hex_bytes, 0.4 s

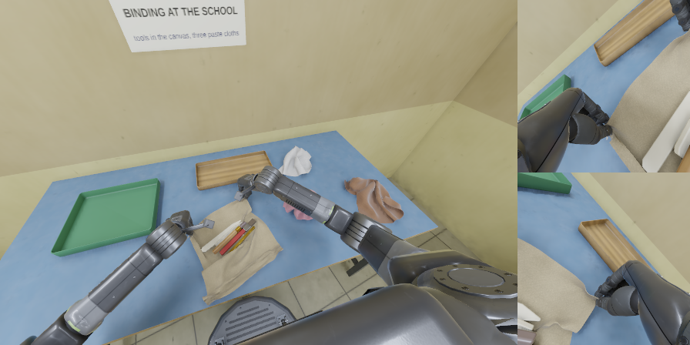R -56 611 444, -5 100 2, -62 -5 79, 0, tips 14 42 125, 22 51 126, 4 47 126, -12 47 122, -28 49 109. L -251 621 294, -2 100 5, 34 5 -94, 0, tips 14 -39 126, 21 -52 126, 3 -47 126, -13 -47 122, -27 -49 110. Base. Camera 663, 0 73 69, 100 0 0

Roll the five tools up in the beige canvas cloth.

7D38BC8B2800800800FF28008008008008008008008008008008008008008008007D87CB85181580A7E3FFF800800800800800800800800800800800800800800800800800800
